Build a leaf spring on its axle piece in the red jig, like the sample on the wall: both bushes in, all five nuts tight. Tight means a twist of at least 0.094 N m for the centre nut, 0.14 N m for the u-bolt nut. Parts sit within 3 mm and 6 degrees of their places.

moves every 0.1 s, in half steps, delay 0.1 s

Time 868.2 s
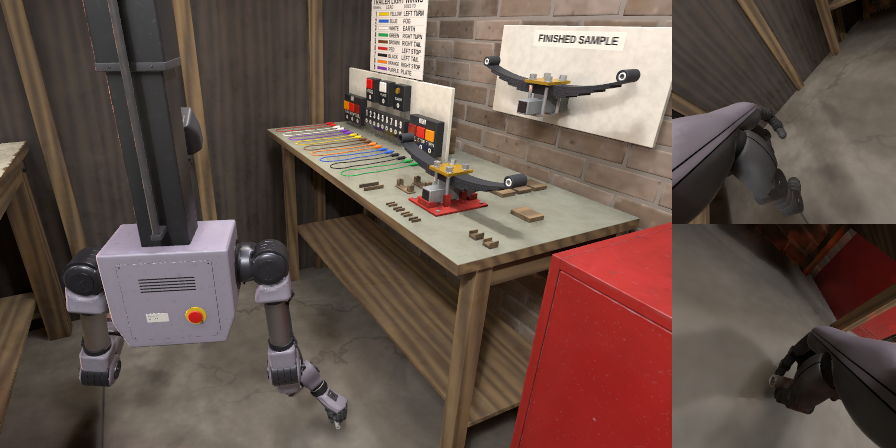C525 R500835553500599489598498478002t511533623i521558625m505543570r489540563l473537556e463732506 L318735595500600500509500400038t515490615i524418617m505457574r489460566l473462559e331731504

R498476499m500500497r500500497l500500498
R499478502m500500497l500500498
R499484502m500500497r500501497l500501498
hold
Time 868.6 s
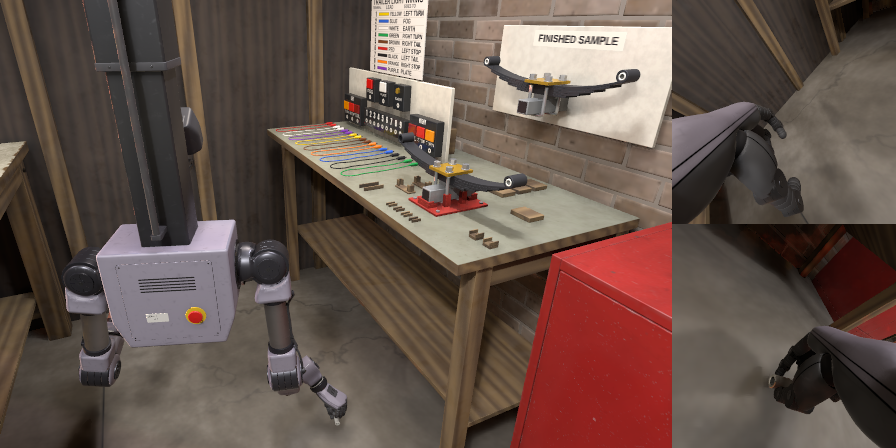C525 R500830553500599489598498478003t512533624i521558625m505543566r489540559l473538554e464732501 L318735595500600500509500400038t515490615i524418617m505457574r489460566l473462559e331731504

Rt508525491m500501497r500501498l500501498
R500500500
hold
Rt508524490m500501499r500501499l500501499
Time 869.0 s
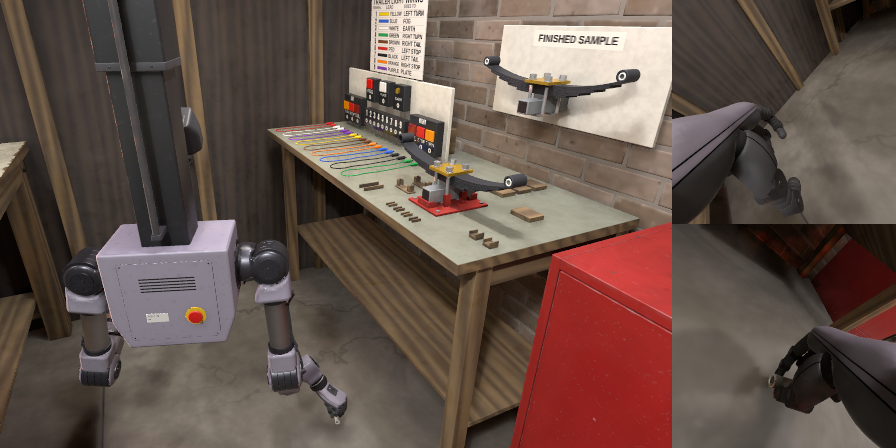C525 R500830553500599489598498478003t512534624i521558625m505544563r488541557l473539552e464732500 L318735595500600500509500400038t515490615i524418617m505457574r489460566l473462559e331731504

hold
hold
Rt507521492i498480491r500501499l500501500
Rt507518494i498483493
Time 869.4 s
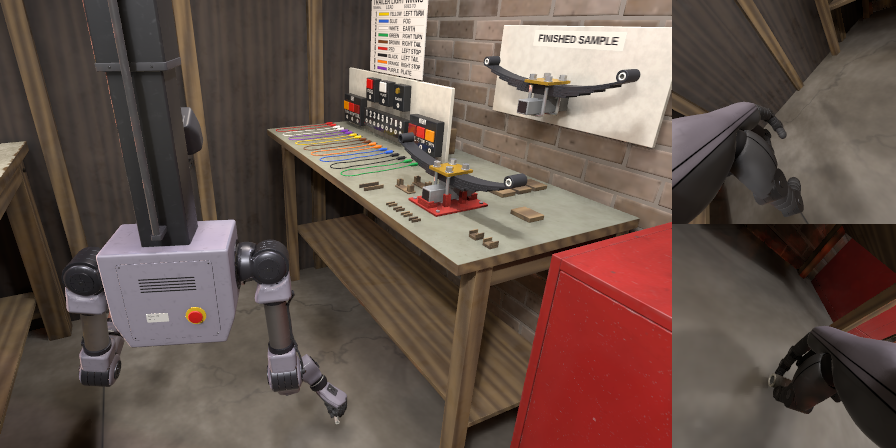C525 R500830553500599489598498478004t513533624i521558625m505545563r488542556l472540551e464732500 L318735595500600500509500400038t515490615i524418617m505457574r489460566l473462559e331731504

Rt507516495i499484494
Rt506515495i499485494
Rt505515495i499486494
Rt503514496i499486495
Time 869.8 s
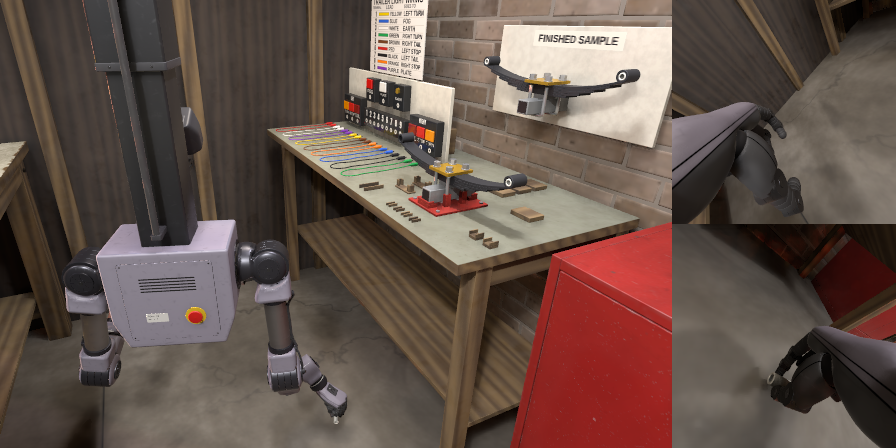C525 R500830553500599489598498478005t516533624i521559625m505545563r488543555l472540551e464732500 L318735595500600500509500400038t515490615i524418617m505457574r489460566l473462559e331731504

R500498500i499487495
R499484502t502513496
R501468503i499488495
R502460501
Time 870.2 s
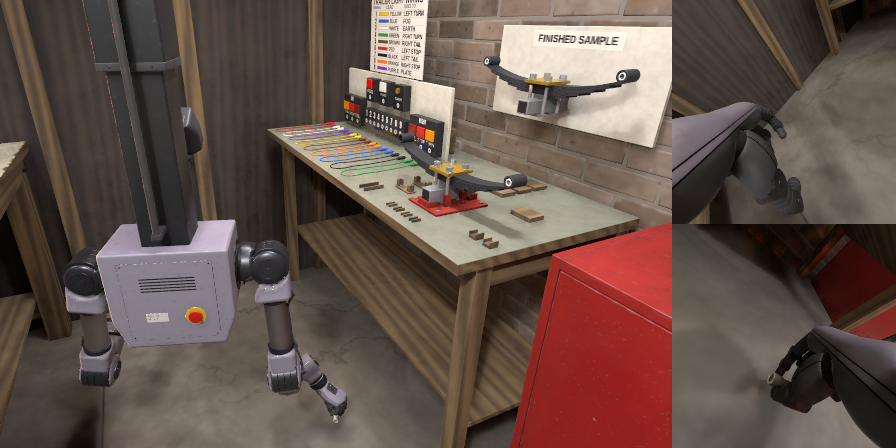C525 R500826554499599489598498478005t516532624i521559625m505545563r488543555l472540551e464732498 L318735595500600500509500400038t515490615i524418617m505457574r489460566l473462559e331731504

R503458499
R501464498i499488496
R498468499
R498480499
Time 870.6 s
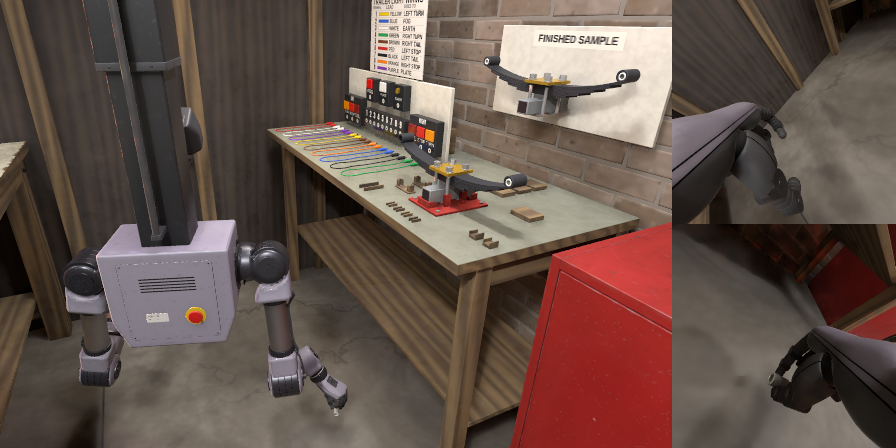C525 R500818553500599489598498478005t516533624i522559625m505545563r488543555l472540551e465731493 L318735595500600500509500400038t515490615i524418617m505457574r489460566l473462559e331731504

hold
hold
hold
R500498500
hold
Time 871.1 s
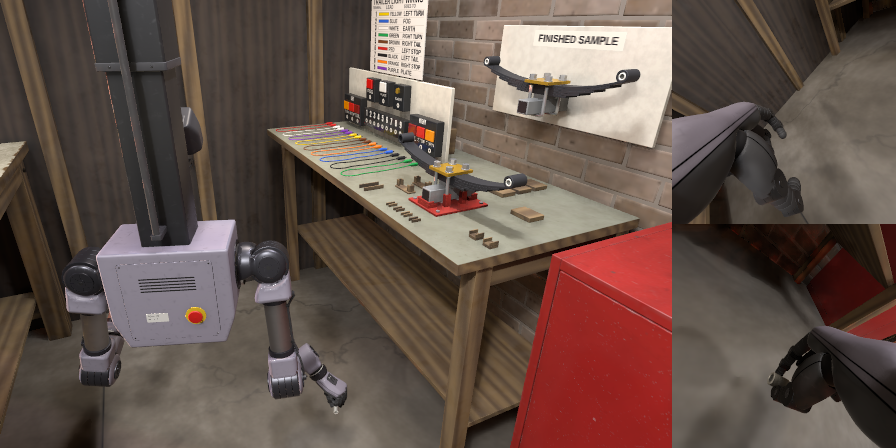C525 R500817553500599489598498478005t516533624i522559625m505545563r488543555l472540551e465731493 L318735595500600500509500400038t515490615i524418617m505457574r489460566l473462559e331731504

hold
hold
R495470497
R487440494t501512496
R481418493
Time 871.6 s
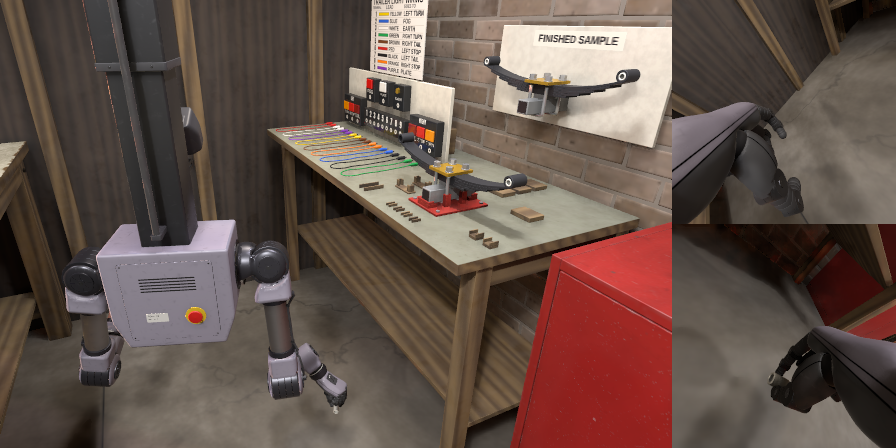C525 R499813553500599490598498478005t516533624i522559625m505545563r488543555l472540551e465730489 L318735595500600500509500400038t515490615i524418617m505457574r489460566l473462559e331731504

R477408495
R474398500
R475400503
R475400503
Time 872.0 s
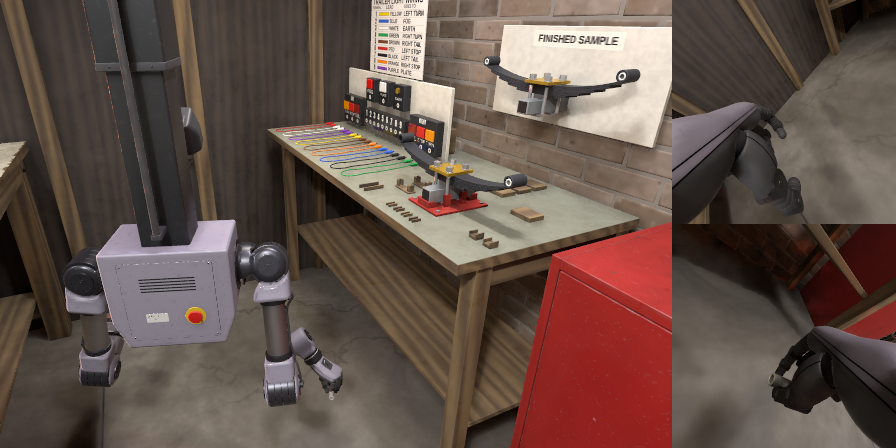C525 R495794552500599490598498478005t514533624i521559625m505545563r488543555l472540551e462729483 L318735595500600500509500400038t515490615i524418617m505457574r489460566l473462559e331731504

R476404501
R481420500
R487442499
R493468500
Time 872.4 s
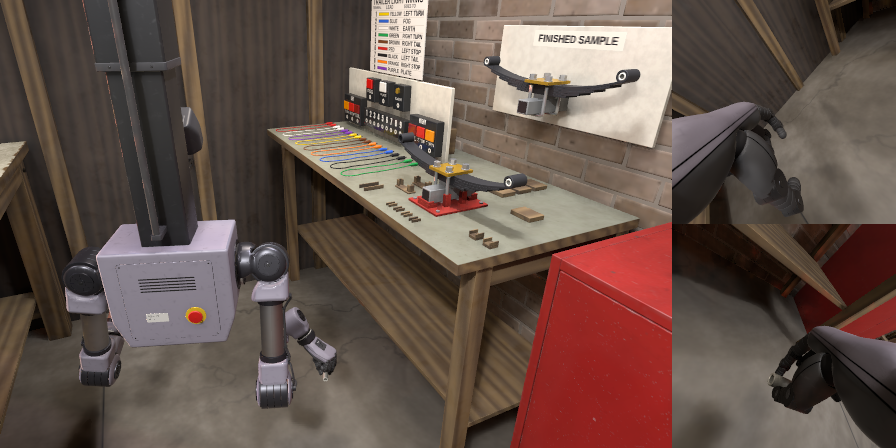C525 R490777552500599490598498478005t514533624i521559625m505545563r488543555l472540551e459728481 L318735595500600500509500400038t515490615i524418617m505457574r489460566l473462559e331731504

hold
hold
hold
R500498500
R500496500 L500496500
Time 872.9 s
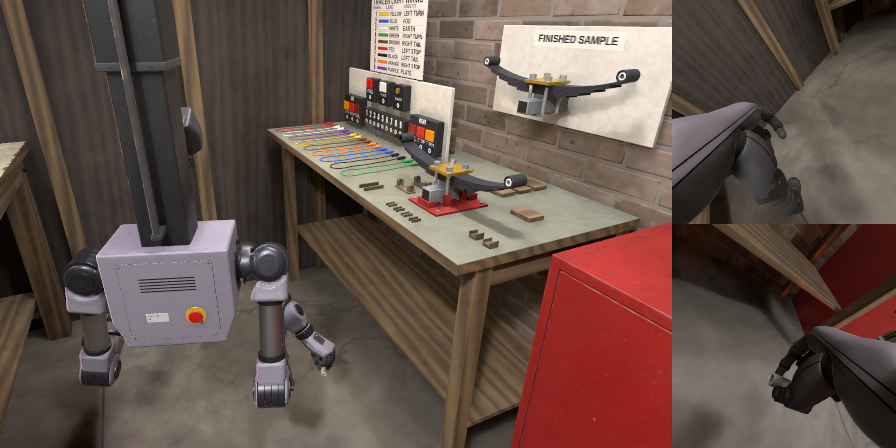C525 R490773552500599489598498478005t514533624i521559625m505545563r488543555l472540551e457728482 L318735595500600500509500400038t515490615i524418617m505457574r489460566l473462559e331731504

R500490500e499492502 L500490500e500490500
R500482500e499482502 L500482500e498480499
R499474502e499472502 L500474500e499472497
R500468500e499466502 L500468500e500466500
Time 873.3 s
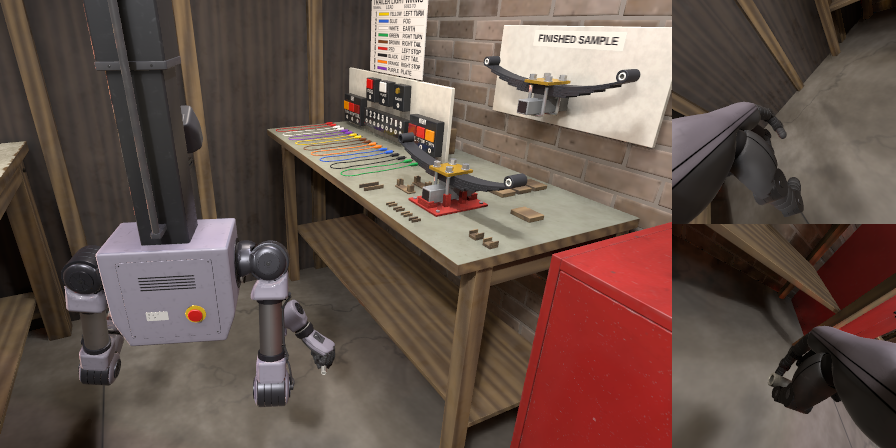C525 R490771552500599489598498478005t514533624i521559625m505545563r488543555l472540551e457727482 L318733595500600500509500400038t515490615i524418617m505457574r489460566l473462559e331729504

R500462500e500460500 L500462500e500460500
R500456500e500458500 L500456500e499458502
R500448500e499458502 L500450500e497456505
R500446500e499458502 L500448500e497456505
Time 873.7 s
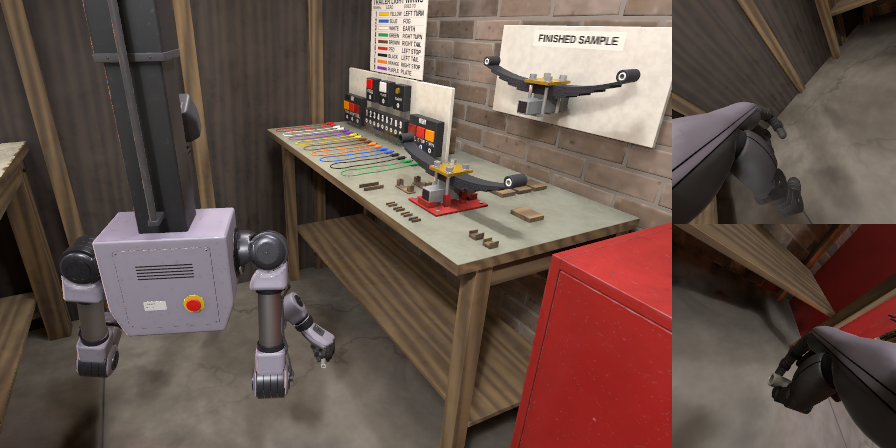C525 R490762552500599489598498478005t514533624i521559625m505545563r488543555l472540551e457717482 L318724595500600500509500400038t515490615i524418617m505457574r489460566l473462559e331719505

R500452500e501458503 L499450502e498456503
R500458500t504512496e499458502 L499456502e499456502
R500460500e500458500 L500458500e500458500
R500458500e500458500 L501458498e500458500
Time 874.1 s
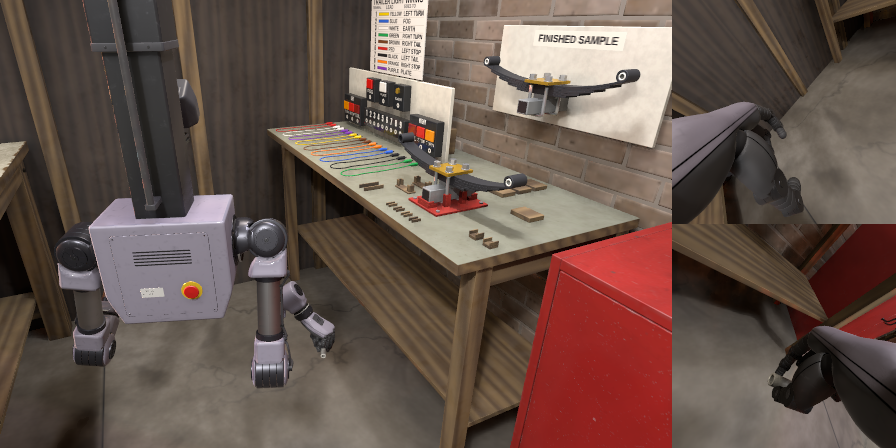C525 R489752553500599489598498478005t515533624i522559625m505545563r488543555l472540551e457708482 L318714595500600500509500400038t515490615i524418617m505457574r489460566l473462559e331710505

R500456500e500458500 L500456500e500458500
R500456500e500456500 L500456500e500456500
R500458500e500458500 L500458500e500458500
R500460500e500458500 L500460500e501458498
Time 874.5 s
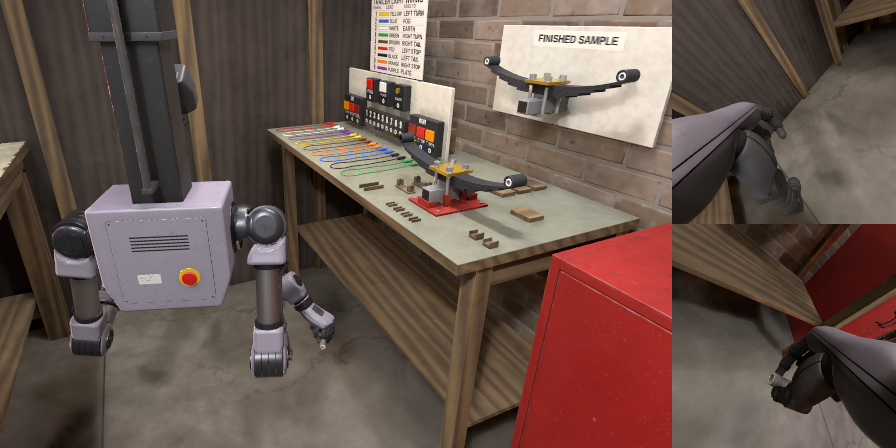C525 R489743553500599489598498478005t515532624i522559625m505545563r488543555l472540551e457699482 L318705595500600500509500400038t515490615i524418617m505457574r489460566l473462559e331701505

R500458500e500456500 L500458500e501456498
R500458500e500458500 L500458500e500456500
R500456500e500456500 L500456500e500456500
R500458500e500458500 L500458500e500458500
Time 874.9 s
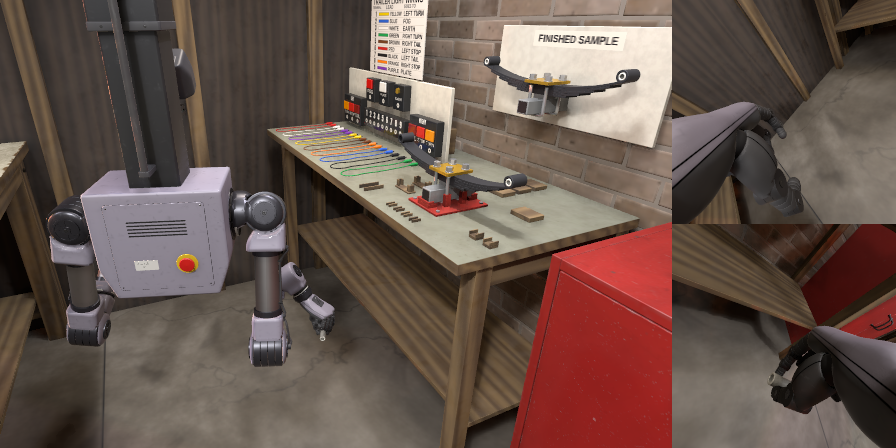C525 R489735553500599489598498478005t515532624i522559625m505545563r488543555l472540551e457692482 L318697595500600500509500400038t515490615i524418617m505457574r489460566l473462559e331694505

R500460500e500458500 L500460500e501458498
R500456500e500458500 L500456500e500456500
R500456500e500456500 L500456500e500456500
R500456500e500456500 L500456500e500456500
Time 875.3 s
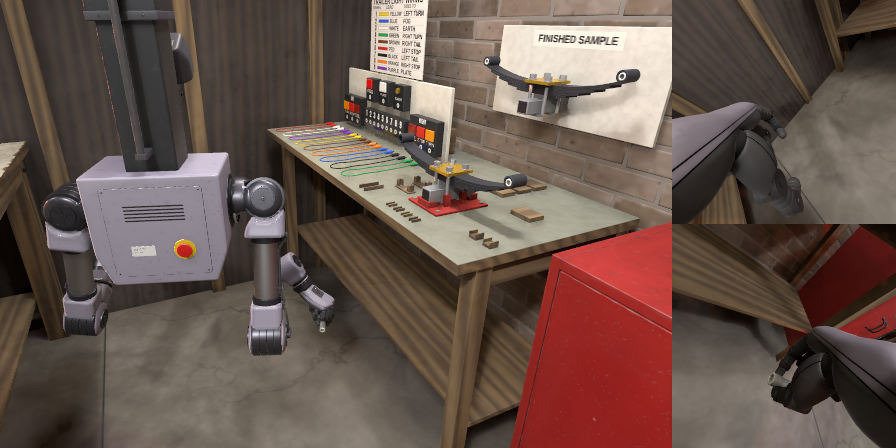C525 R489725553500599489598498478005t515532624i522559625m505545563r488543555l472540551e457681482 L318687595500600500509500400038t515490615i524418617m505457574r489460566l473462559e331683505

R500456500t502512497e500456500 L500456500e500456500
R500456500e500456500 L500458500e500456500
R500456500e500456500 L500456500e499456502
R500458500e500458500 L500458500e500456500
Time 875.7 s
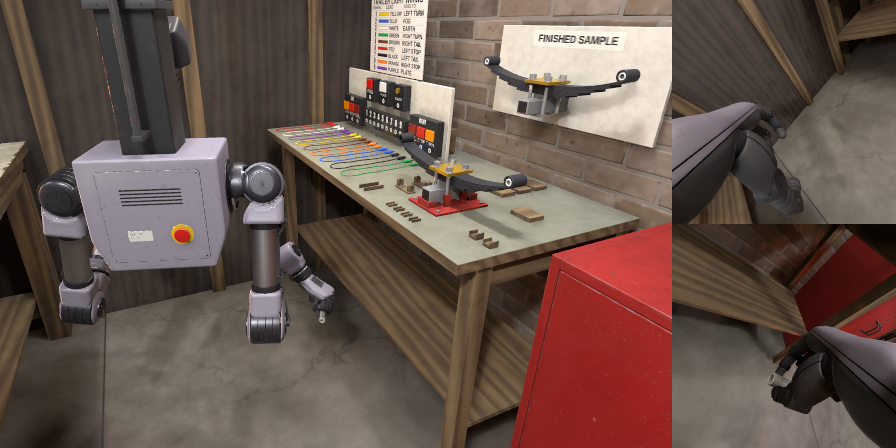C525 R489716553500599489598498478005t515532624i521559625m505545563r488543555l472540551e457672482 L318678595500600500509500400038t515490615i524418617m505457574r489460566l473462559e331674505

R500458500e500458500 L500456500e500456500
R500460500e500458500 L500460500e501458498
R500458500e500458500 L500458500e500458500
R500458500e500458500 L500458500e500458500
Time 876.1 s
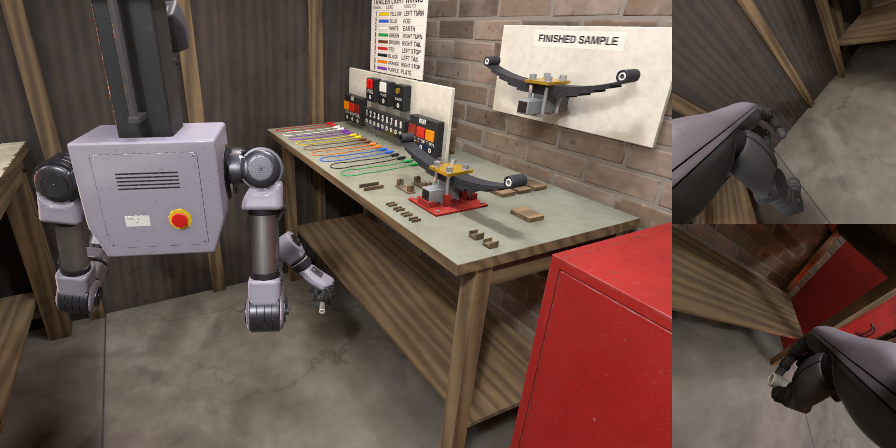C525 R489708553500599489598498478005t515532624i521559625m505545563r488543555l472540551e457665482 L318670595500600500509500400038t515490615i524418617m505457574r489460566l473462559e331667505

R500456500e500458500 L500456500e499456502
R500458500e500458500 L500458500e500458500
R500458500e500458500 L500458500e500458500
R500460500e500458500 L500460500e500458500
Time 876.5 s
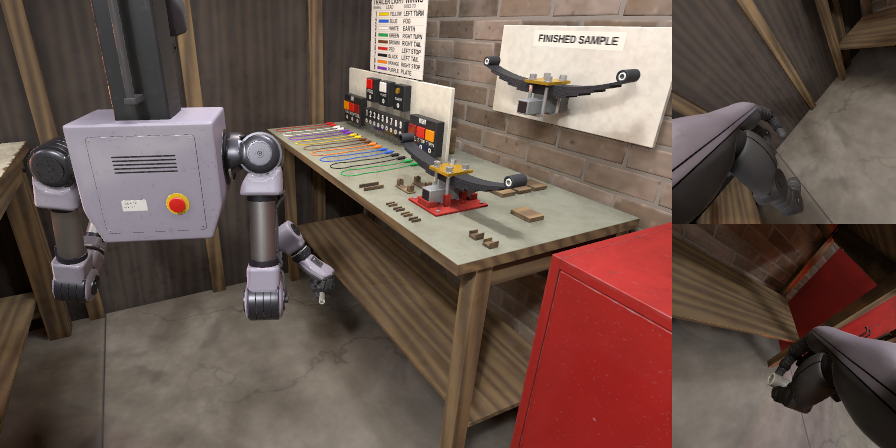C525 R489699553500599489598498478005t515532624i521559625m505545563r488543555l472540551e457655482 L318660595500600500509500400038t515490615i524418617m505457574r489460566l473462559e331657505

R500456500e500456500 L500456500e500456500
R500458500e500456500 L500458500e500456500
R500458500e500456500 L500458500e501456498
R500464500e500458500 L500464500e502458497
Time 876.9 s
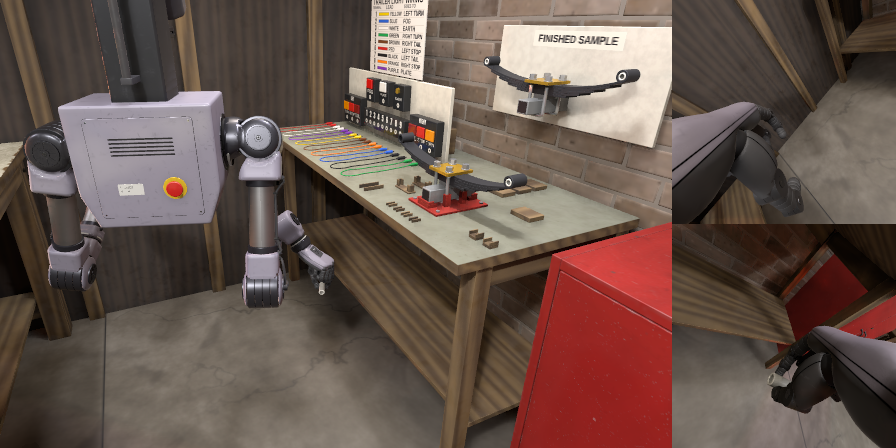C525 R489691553500599489598498478005t515532624i521559625m505545563r488543555l472540551e457648482 L318653595500600500509500400038t515490615i524418617m505457574r489460566l473462559e331650505

R500468500e500458500 L500468500e503458495
R500476500e500466500 L500476500e503468495
R500484500e500480500 L500484500e501480498
R500492500
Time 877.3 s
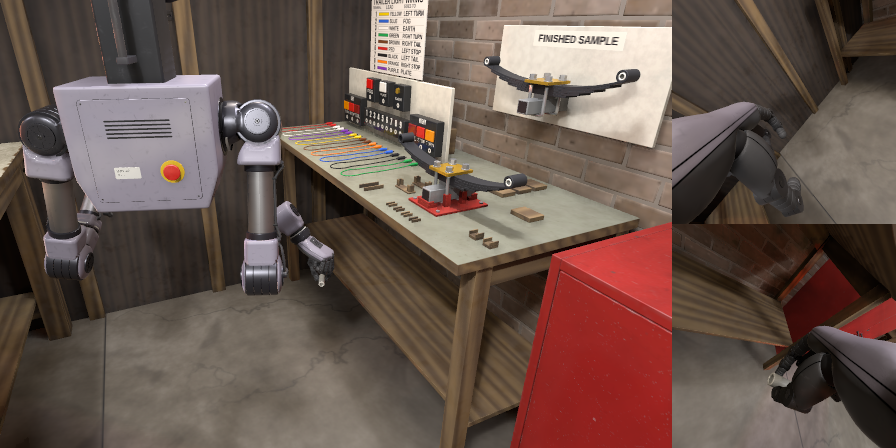C525 R489684553500599489598498478005t515532624i521559625m505545563r488543555l472540551e457639482 L318646595500600500509500400038t515490615i524418617m505457574r489460566l473462559e331641504

hold
hold
hold
R500498500 L500498500
R500494500 L500494500
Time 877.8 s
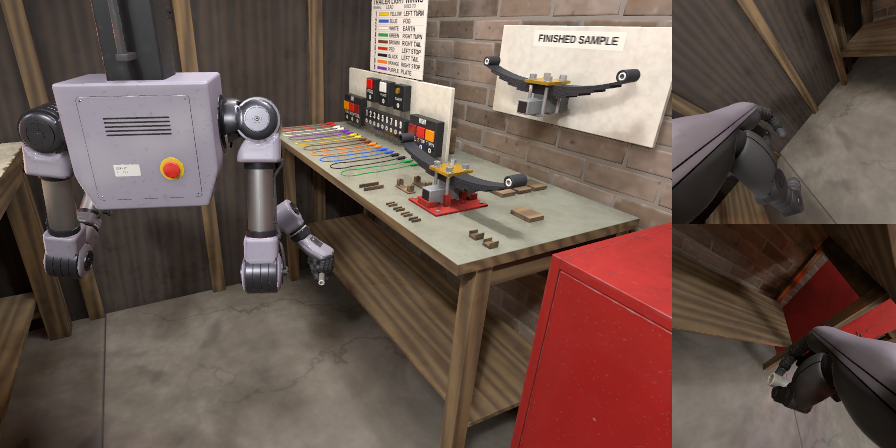C525 R489683553500599489598498478005t515532624i521559625m505545563r488543555l472540551e457639482 L318645595500600500509500400038t515490615i524418617m505457574r489460566l473462559e331641504

R500488500e500488500 L500488500e500486500
R500480500e500476500 L500480500e501476498
R500472500e500468500 L500472500e501468498
R500468500e500466500 L500468500e500466500
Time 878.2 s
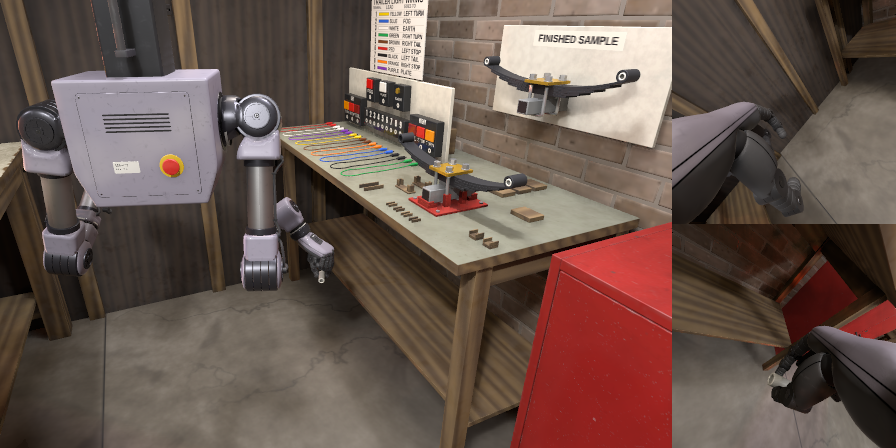C525 R489680553500599489598498478005t515532624i521559625m505545563r488543555l472540551e457635482 L318642595500600500509500400038t515490615i524418617m505457574r489460566l473462559e331637504

R500460500e500460500 L500460500e500460500
R500452500e500456500 L500452500e499456502
R500446500t501513496i499489496e499456502 L500446500e497454505
R500448500e499458502 L500448500e497456505
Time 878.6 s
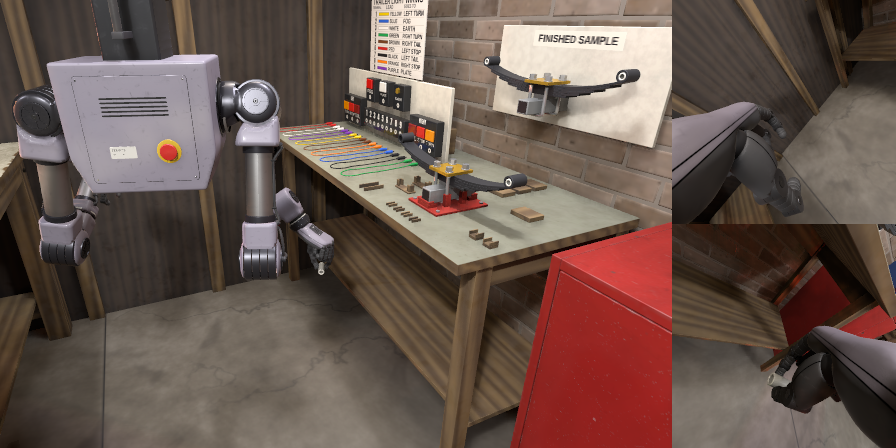C525 R489671553500599489598498478005t515532624i521559625m505545563r488543555l472540551e457626482 L318633595500600500509500400038t515490615i524418617m505457574r489460566l473462559e331628505

R500450500e499458502 L500450500e498456503
R500456500e500458500 L500454500e499456502
R500456500e500456500 L500456500e500456500
R500458500t504512497e500456500 L500458500e500456500
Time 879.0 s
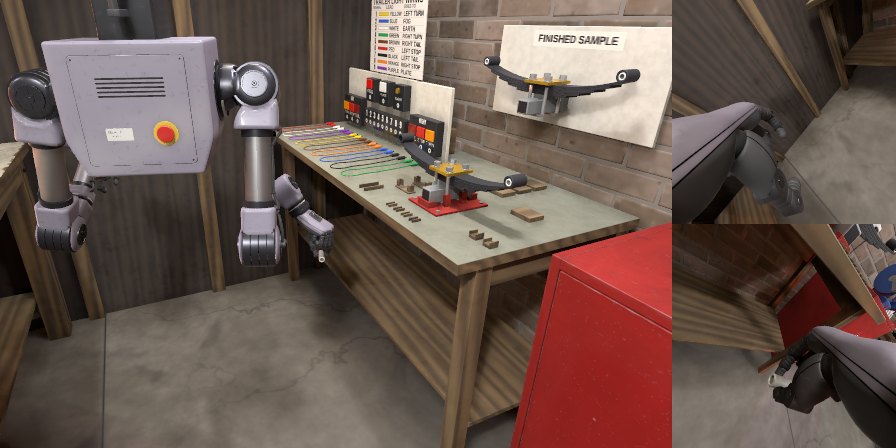C525 R489661553500599489598498478004t513533624i521559625m505545563r488543555l472540551e457617482 L318623595500600500509500400038t515490615i524418617m505457574r489460566l473462559e331619505

R500456500e500456500 L500456500e500456500
R500458500e500456500 L500458500e500456500
R500456500e500458500 L500456500e500456500
R500456500e500456500 L500456500e500456500
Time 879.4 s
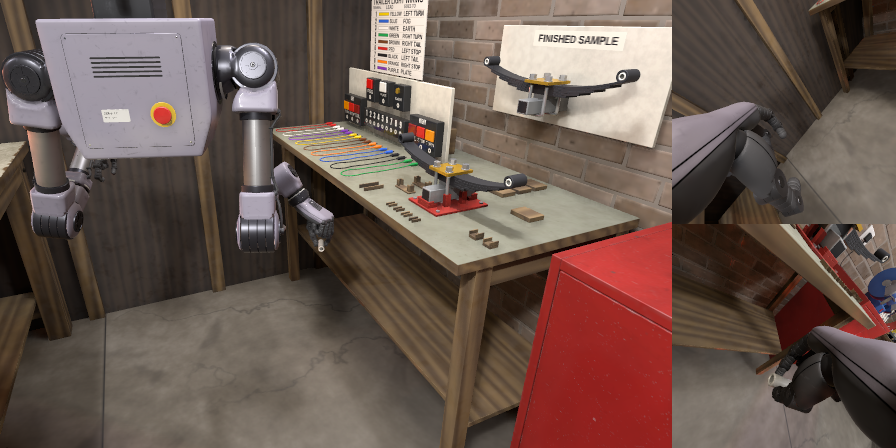C525 R489652553500599489598498478005t514533624i521559625m505545563r488543555l472540551e457608482 L318614595500600500509500400038t515490615i524418617m505457574r489460566l473462559e331610505

R500456500e500458500 L500456500e499456502
R500456500e500458500 L500456500e500456500
R500458500e500458500 L500458500e500458500
R500460500e500458500 L500460500e500458500
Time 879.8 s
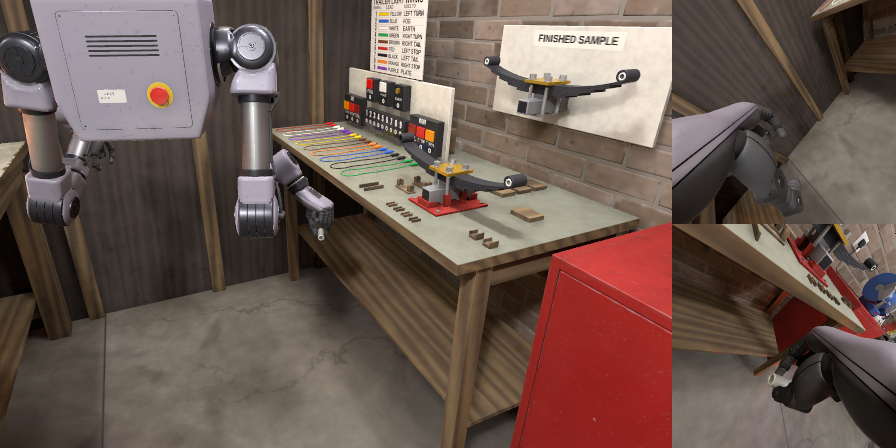C525 R489643553500599489598498478005t514533624i521559625m505545563r488543555l472540551e457599482 L318605595500600500509500400038t515490615i524418617m505457574r489460566l473462559e331601505

R500460500e500458500 L500460500e500458500
R500458500e500456500 L500458500e500456500
R500456500e500456500 L500454500e500456500
R500456500e500456500 L500456500e500456500
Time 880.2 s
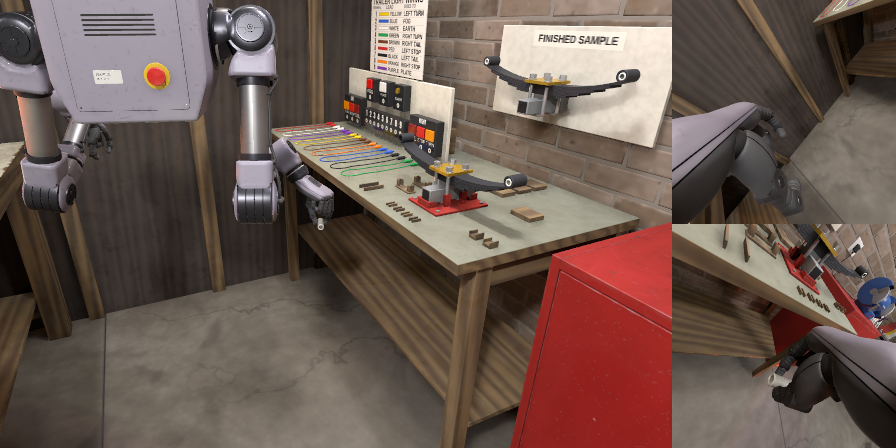C525 R489635553500599489598498478005t514533624i521559625m505545563r488543555l472540551e457590482 L318597595500600500509500400038t515490615i524418617m505457574r489460566l473462559e331592505

R500456500e500456500 L500458500e500456500
R500456500t504513496e500456500 L500456500e500456500
R500458500e500456500 L500458500e500456500
R500456500e500456500 L500456500e502456501
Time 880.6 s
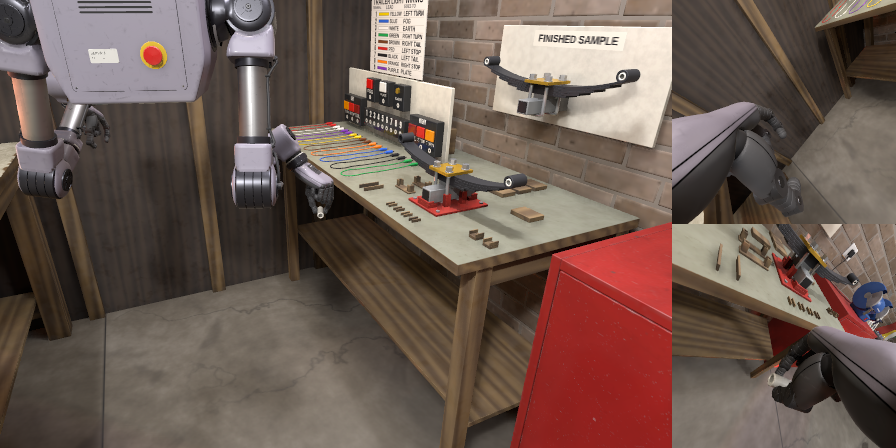C525 R489625553500599489598498478005t514533624i521559625m505545563r488543555l472540551e457581482 L318587595500600500509500400038t515490615i524418617m505457574r489460566l473462559e331583505

R500454500e500456500 L500456500e500456500
R500454500e500456500 L500454500e499456502
R500456500e500456500 L500454500e499456502
R500458500e500456500 L500456500e500456500
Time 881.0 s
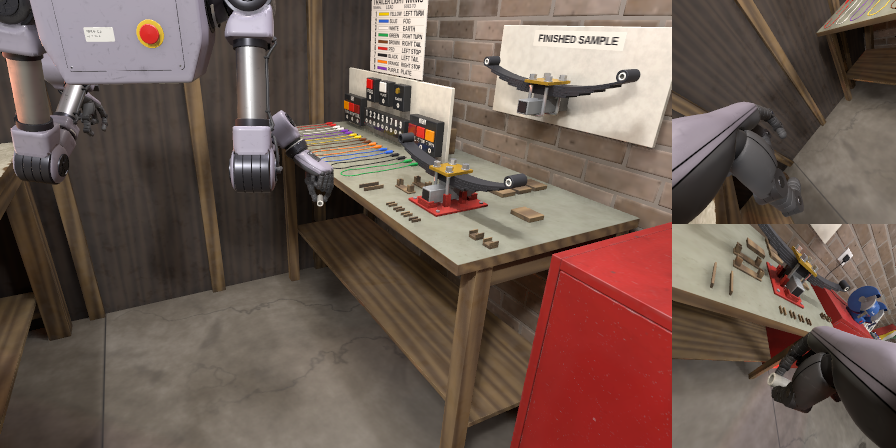C525 R489617553500599489598498478005t515533624i521559625m505545563r488543555l472540551e457575482 L318580595500600500509500400038t515490615i524418617m505457574r489460566l473462559e331577505

R500456500e500456500 L500456500e500456500
R500456500e500456500 L500456500e500456500
R500458500e500456500 L500458500e500456500
R500458500e500458500 L500458500e500458500
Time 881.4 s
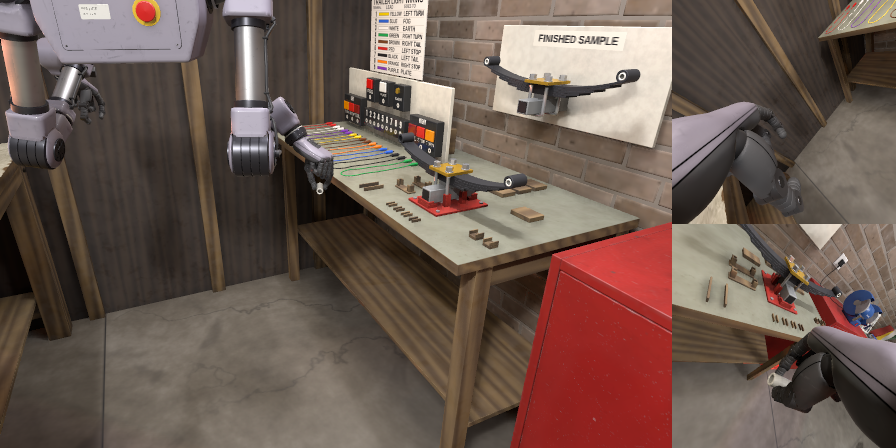C525 R489607553500599489598498478005t515533624i521559625m505545563r488543555l472540551e457563482 L318569595500600500509500400038t515490615i524418617m505457574r489460566l473462559e331565505

R500458500e500458500 L500458500e500458500
R500458500e500458500 L500460500e500458500
R500462500e500458500 L500462500e501458498
R500466500e500458500 L500466500e503458495
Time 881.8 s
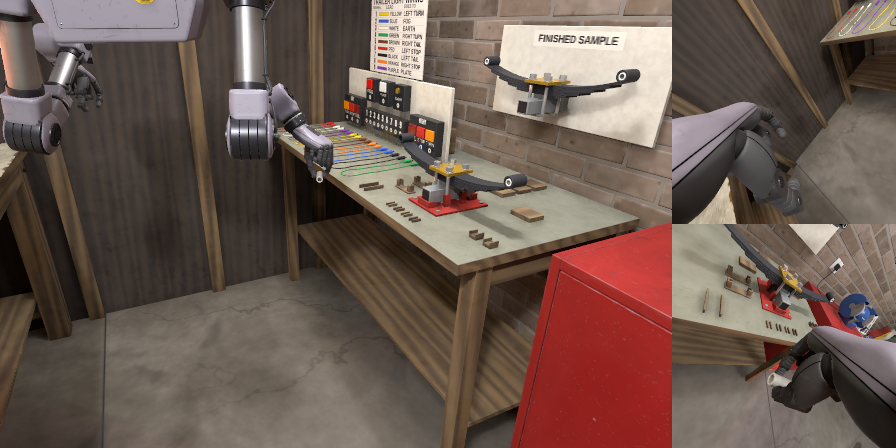C525 R489599553500599489598498478005t515533624i521559625m505545563r488543555l472540551e457555482 L318561595500600500509500400038t515490615i524418617m505457574r489460566l473462559e331557505

R500472500e500460500 L500472500e503462495
R500480500e500472500 L500480500e502474497
R500488500e500486500 L500488500e501486498
hold
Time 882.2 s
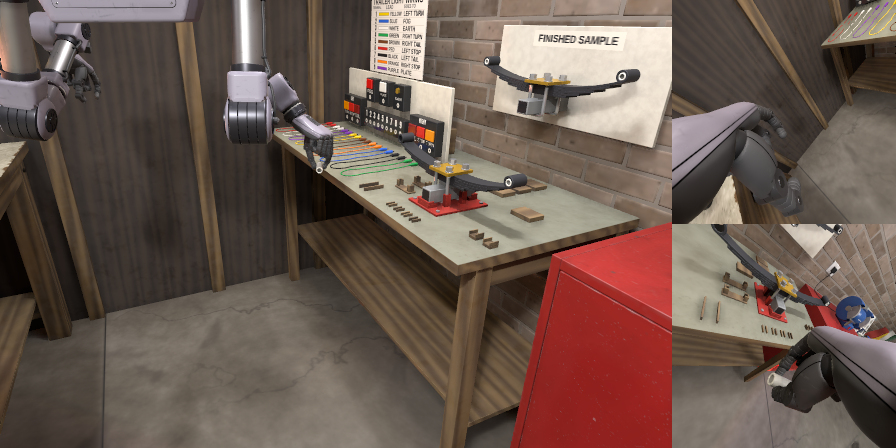C525 R489594553500599489598498478005t515533624i521559625m505545563r488543555l472540551e457549482 L318556595500600500509500400038t515490615i524418617m505457574r489460566l473462559e331551504

hold
R503498502500498500500
R515496514500482500500
R528496527501464498500
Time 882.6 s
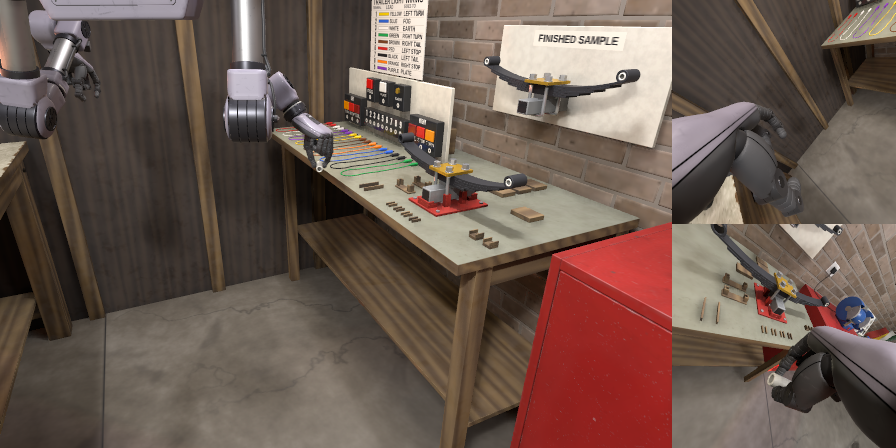C525 R490593553500599489598498480005t515533624i521559625m505545563r488543555l472540551e459548482 L318555595500600500509500400038t515490615i524418617m505457574r489460566l473462559e331551504

R539494539499450497500
R544494547499442497500
R548492551499438497500
R548494551501436498500
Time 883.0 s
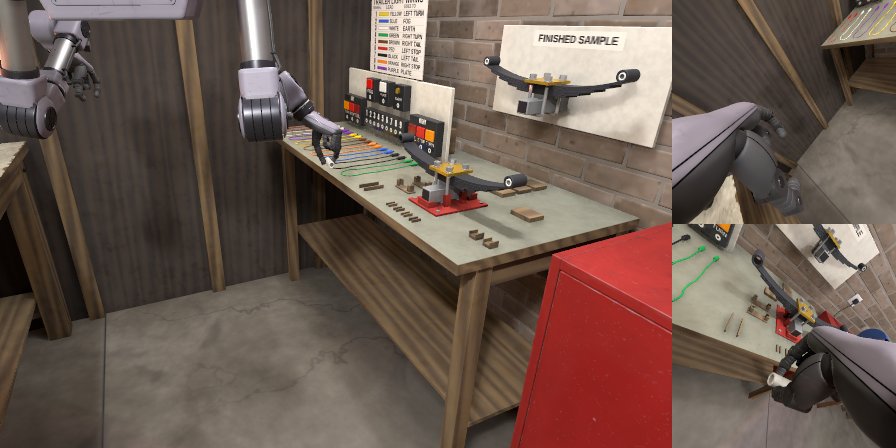C525 R497593560504599489599497510005t515533624i521559625m505545563r488543555l472540551e467548481 L318555595500600500509500400038t515490615i524418617m505457574r489460566l473462559e331551504

R549496550501436498500
R550498548500438500500
R550496548500438500500
R550496548501436498500
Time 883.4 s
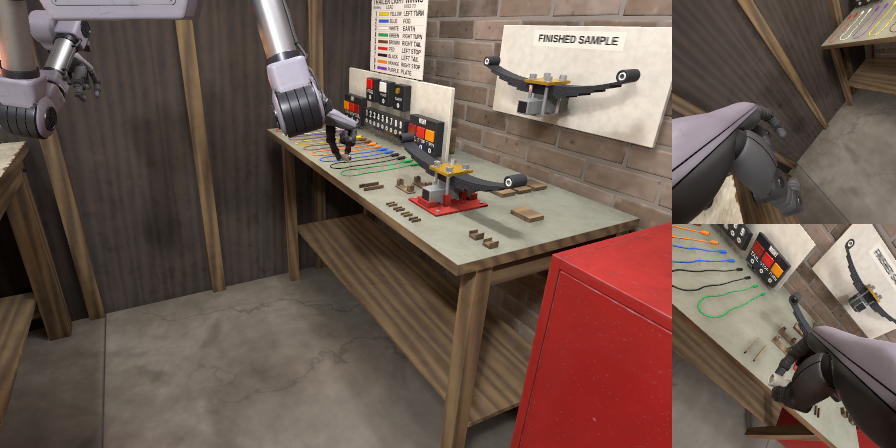C525 R509592572510599492582496557005t515533624i521559625m505545563r488543555l472540551e492540479 L318555595500600500509500400038t515490615i524418617m505457574r489460566l473462559e331551504

R547496546501436498500
R548496544500436500500
R549494545500438500500
R550494548501438498500
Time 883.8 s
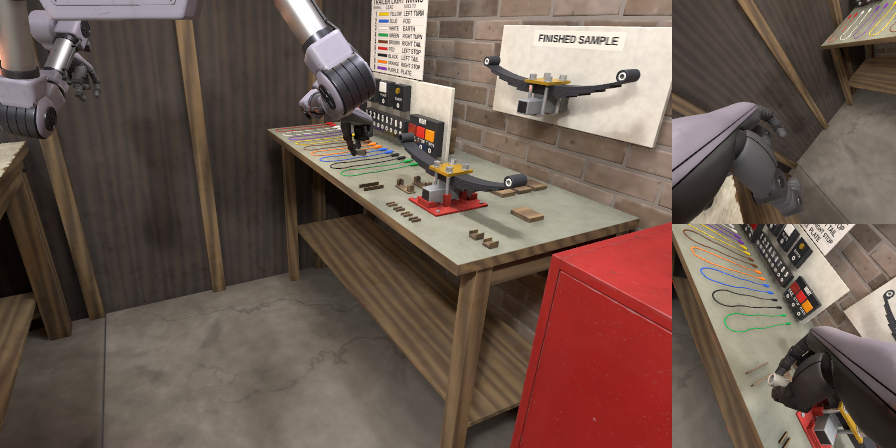C525 R517591580513599496553496585005t515533624i521559625m505545563r488543555l472540551e510530481 L318555595500600500509500400038t515490615i524418617m505457574r489460566l473462559e331551504

R546496550500436500500
R548496551500436500500
R552494549500436500500
R551492546500438500500
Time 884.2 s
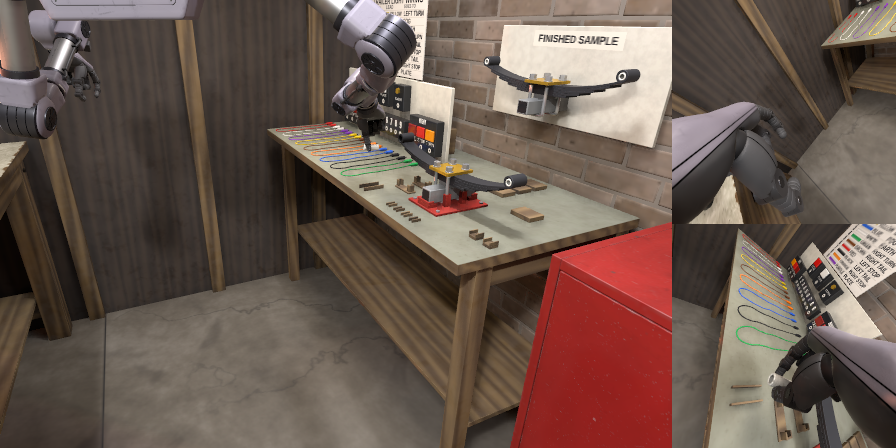C525 R529590592515599503505496600005t515533624i521559625m505545563r488543555l472540551e530511492 L318555595500600500509500400038t515490615i524418617m505457574r489460566l473462559e331551504

R548492544501446498500
R544492542501452498500
R539494536500462500500
R538494529500476500500
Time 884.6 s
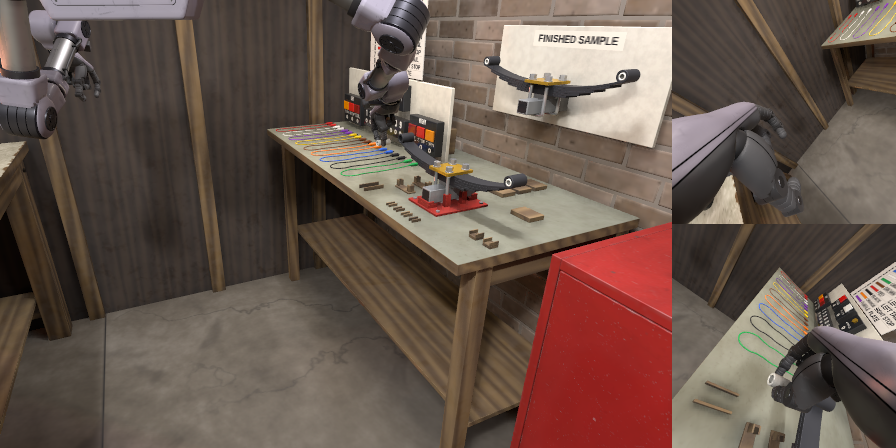C525 R538589601513599508468496595005t515533624i521559625m505545563r488543555l472540551e535504504 L318555595500600500509500400038t515490615i524418617m505457574r489460566l473462559e331551504

R532498520500488500500
R518502509500494500500
R508502503
hold
